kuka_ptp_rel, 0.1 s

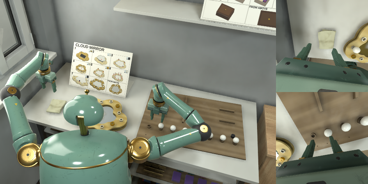R joints 136 81 -91 125 -123 134 20, 436 -365 91, 0 1 -100, -40 -92 -1, 49. L joints 147 28 -125 61 -91 111 -39, 674 269 141, 0 -1 -100, -46 -89 1, 70. Torso joints 106. Base. Camera -585 -162 1163, 76 -7 -65, -7 -100 2

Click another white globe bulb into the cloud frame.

R: PTP_REL {A1 -0.85, A2 1.55, A3 -0.37, A4 0.37, A5 -0.45, A6 -1.15, A7 -0.67}
R: GRIP(49.9)
L: PTP_REL {A1 0.03, A2 0.00, A3 0.01, A4 0.05, A5 -0.01, A6 0.00, A7 0.04}
